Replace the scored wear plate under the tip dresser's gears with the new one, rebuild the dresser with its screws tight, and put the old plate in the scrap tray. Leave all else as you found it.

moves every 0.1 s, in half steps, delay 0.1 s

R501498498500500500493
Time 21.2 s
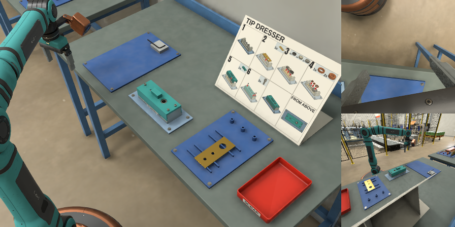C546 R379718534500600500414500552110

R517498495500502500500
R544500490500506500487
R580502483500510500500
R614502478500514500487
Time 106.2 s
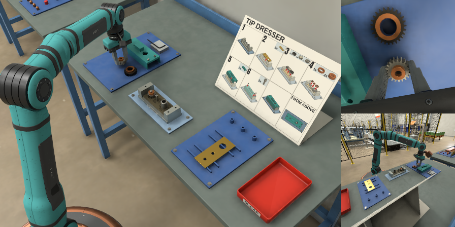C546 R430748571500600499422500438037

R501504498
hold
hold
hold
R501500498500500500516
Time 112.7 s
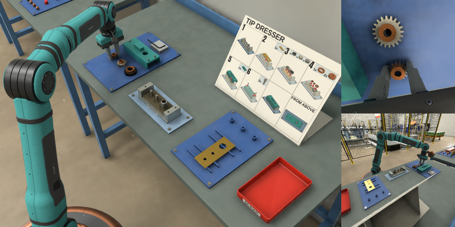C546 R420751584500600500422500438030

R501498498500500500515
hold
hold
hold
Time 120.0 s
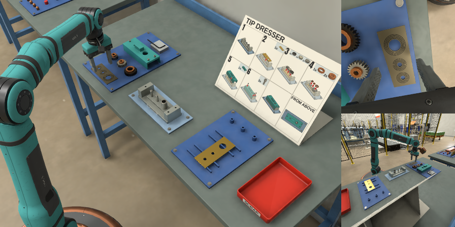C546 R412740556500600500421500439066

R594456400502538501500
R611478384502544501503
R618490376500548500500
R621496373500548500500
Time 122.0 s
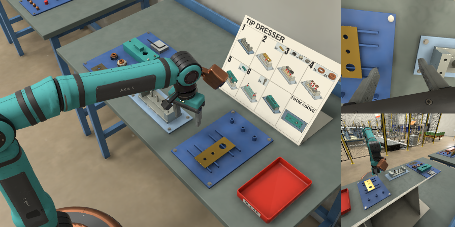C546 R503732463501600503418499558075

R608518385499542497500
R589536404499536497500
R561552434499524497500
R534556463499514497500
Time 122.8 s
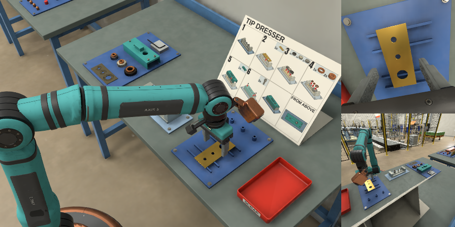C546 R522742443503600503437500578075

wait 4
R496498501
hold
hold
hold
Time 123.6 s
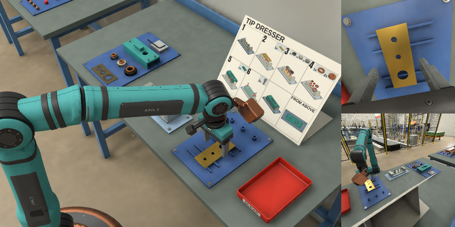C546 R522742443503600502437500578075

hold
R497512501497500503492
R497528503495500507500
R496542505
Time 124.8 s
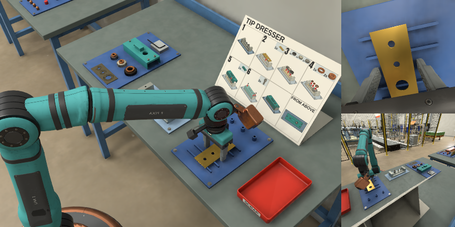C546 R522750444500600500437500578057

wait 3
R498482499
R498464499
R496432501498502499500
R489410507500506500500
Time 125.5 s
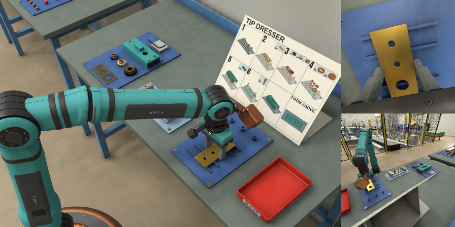C546 R522748444500600500437500578056

R469410534500526500500
R443426567500550500500
R420452597500572500500
R403474614500586500500
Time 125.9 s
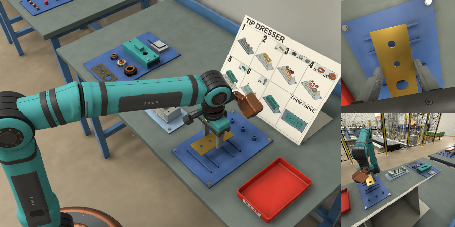C546 R519736448500600500446500584056

R395488624500592500500
R392494627500596500500
R391496629502596501500
R391498629502598501500
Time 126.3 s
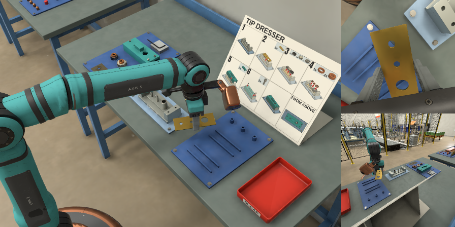C546 R504733467500600499491501600056

R391496629502598501500
R391498629502598501500
R394498628502594501500
R399502619502588501500
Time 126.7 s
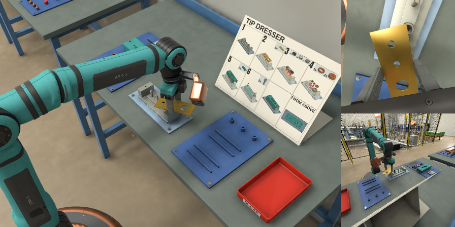C546 R487733487501600500544500590056

R424514590502568501500
R450526557502544501500
R476524527
hold
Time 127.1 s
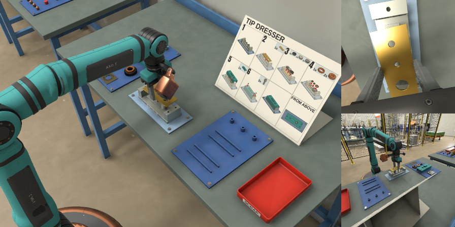C546 R474735503501600500576499565056

R495504502
hold
hold
hold
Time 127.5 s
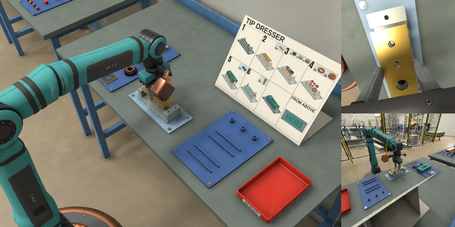C546 R473737504501600500578499562056

hold
R498502499
R500506500499500502500
R500510500
R500510500
R498510499
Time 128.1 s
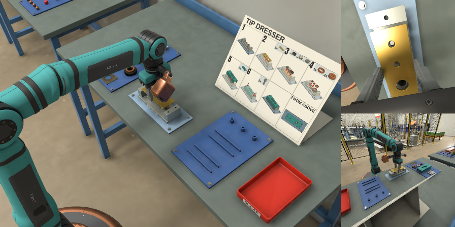C546 R473738504500600500578500562056

R498510499
R498510499
R498512499
R498512499
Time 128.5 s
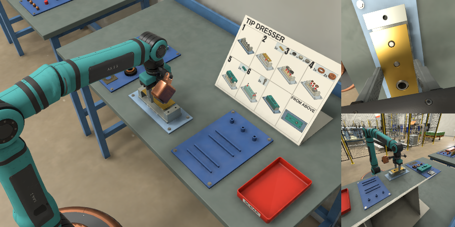C546 R473740504500600500578500562056

R498512499
R498512499
R498512499
R498512499
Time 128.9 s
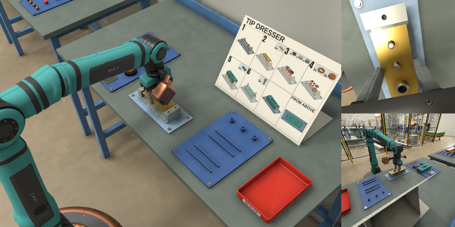C546 R473743504500600500578500562056

R498510499
R498510499
R498510499
R498512499
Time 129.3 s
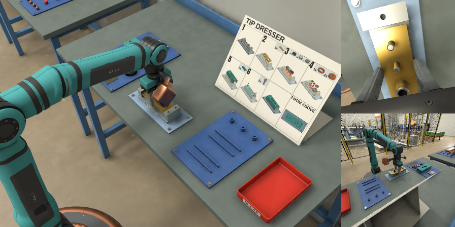C546 R473745504500600500578500562056

R498512499
hold
hold
hold
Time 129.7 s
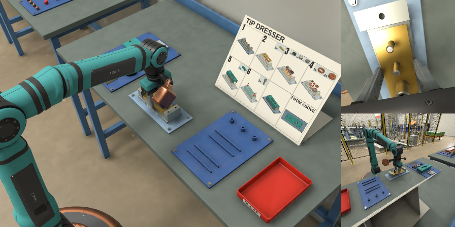C546 R473747504500600500578500562056

R498500499500500500512
hold
hold
hold
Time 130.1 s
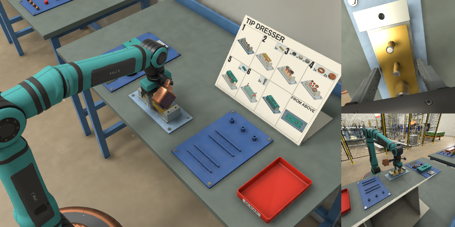C546 R473747504500600500578500562068

R499494497
R499476497
R499456497
R498436499
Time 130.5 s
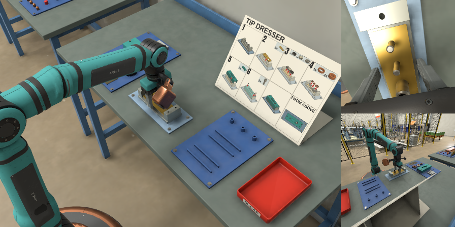C546 R473746504500600500578500562068

R497430503500494500500
R486438523500464500500
R472456543500426500500
R459474564500390500500
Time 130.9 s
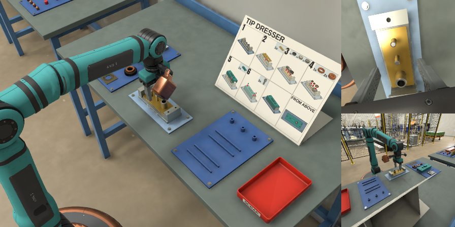C546 R472736506500600500572500569068

R450486576500368500500
R446494583502358501500
R445498585502354501500
R445498585502354501500
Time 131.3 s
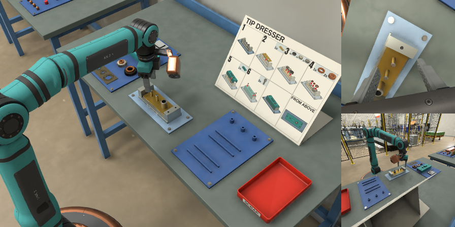C546 R465734518500600499511501599068

R445498585502352501500
R444498586502352501500
R444498586502352501500
R444498586502352501500
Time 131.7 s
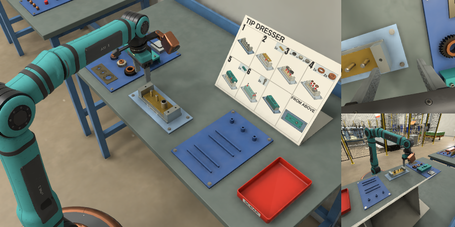C546 R457734531500600499435501576068

R445498585502352501500
R447498585502352501500
R447500585501354503500
R448508581501360503500
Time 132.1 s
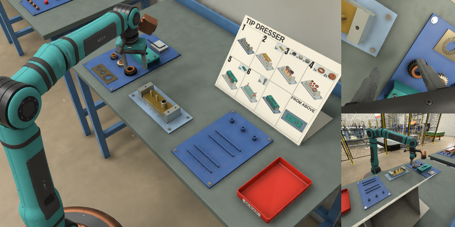C546 R448734545501600499400501505068

R453518575501374503500
R464532553502408501500
R479542531502444501500
R491534514502472501500
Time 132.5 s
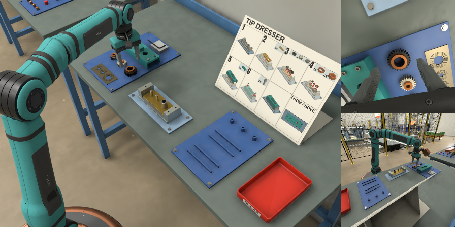C546 R441737556500600500417500444068

hold
R498506499
R499500497500500500500
hold
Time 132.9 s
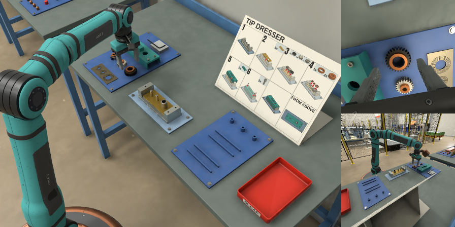C546 R441741557500600500422500438068

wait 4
R501496496
hold
hold
R501498498
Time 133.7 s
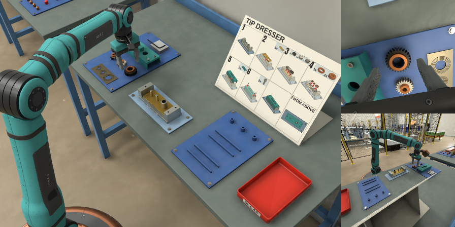C546 R441741557500600500422500438068

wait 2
R501512498
R499524497
R499538497
R499540497
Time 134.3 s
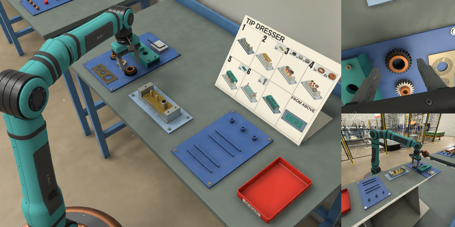C546 R441743557500600500422500438068

R499542497
R501536498
R501526498
hold
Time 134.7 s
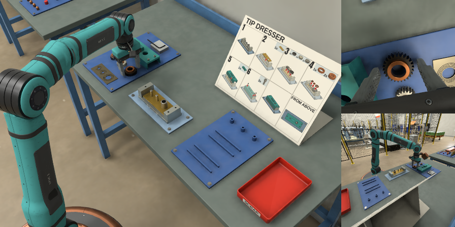C546 R441750557500600500422500438068

hold
hold
R498498499500500500470
hold
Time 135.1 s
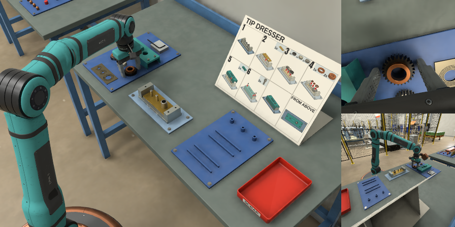C546 R441751557500600500422500438068

hold
hold
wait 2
R501470496
R505442493
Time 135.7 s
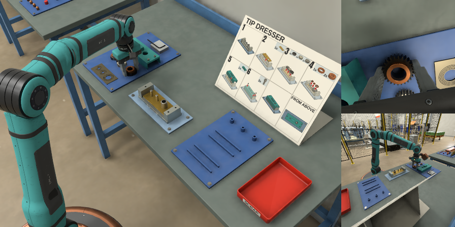C546 R441751557500600500422500438050

R515412476
R527398454
R548410424
R564434395
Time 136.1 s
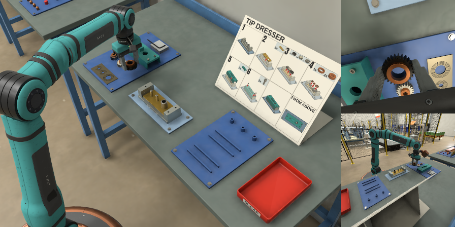C546 R443739553500600500422500438050

R578462375
R584480364
R587490361
R587496361
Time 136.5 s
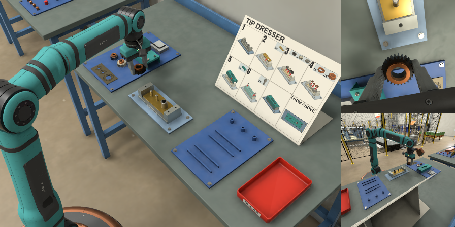C546 R455733535500600500422500438050

R587496361
R585498360
R584498362
R579500371
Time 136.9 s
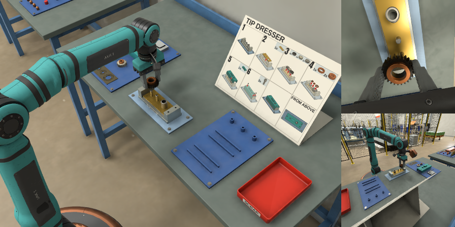C546 R469733513500600500422500438050

R560510400
R538520433
R519518464
hold
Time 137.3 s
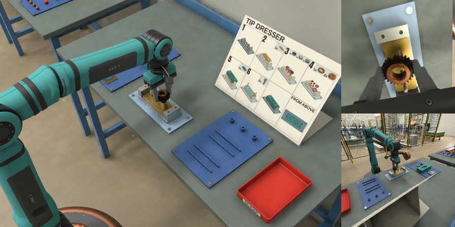C546 R478735498500600500421500438050

hold
hold
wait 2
R501502498
R501506496
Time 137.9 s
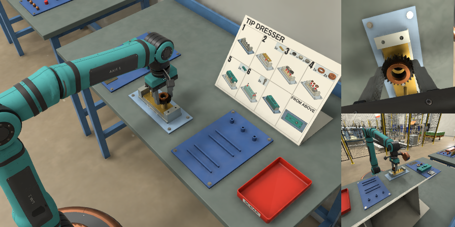C546 R479736497500600500422500438050

R499510496
R499510497
R498512499
R498512499
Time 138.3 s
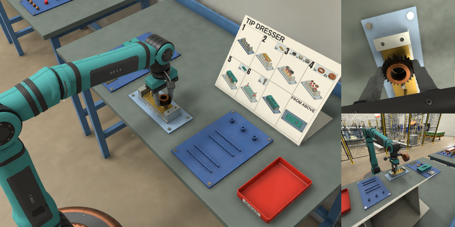C546 R479738497500600500422500438050

R498512499
R499514497
R501516498
R501514498
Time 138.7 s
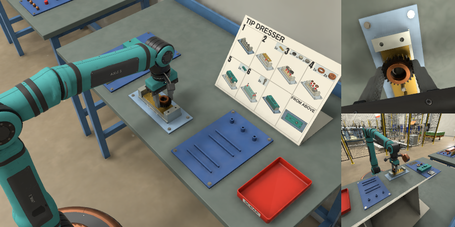C546 R479740497500600500422500438050

R501512498
R501512498
R501512496
R501512496
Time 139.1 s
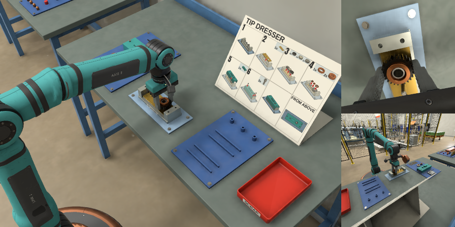C546 R479743497500600500422500438050

R499512496
R499512496
hold
R501504496
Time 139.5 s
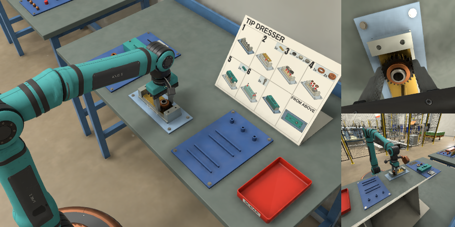C546 R479745497500600500422500438050

hold
hold
R499496497500500500500
hold
hold
hold
R499496497
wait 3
R499498497500500500515
hold
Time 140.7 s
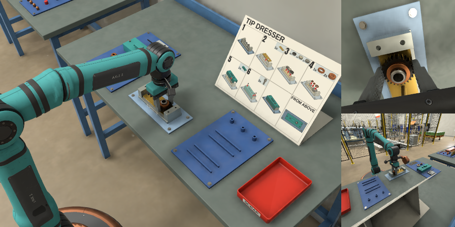C546 R479746497500600500422500438050

R498498499
hold
R498494499
R499478497498500499500
R499458497
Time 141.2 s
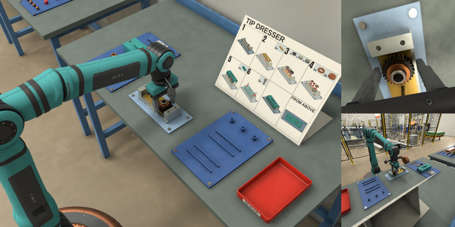C546 R479745497500600500422500438065

R496438505
R486430521
R462446554
R439468591501500498497
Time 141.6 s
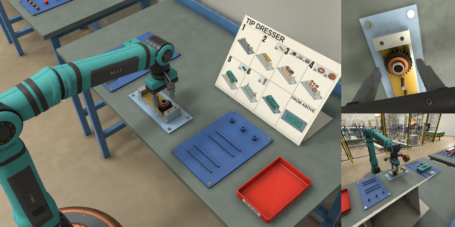C546 R478738498500600499422499438065

R419486618
R411494632
R408496635
R408500635
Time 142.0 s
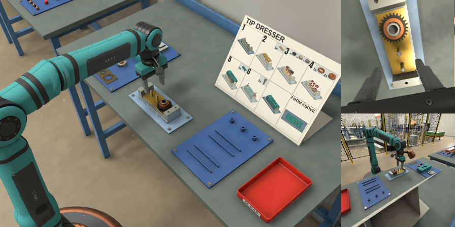C546 R468734513501600499421500438062

R408498635
R408500635501500503497
R408498637
R408500637
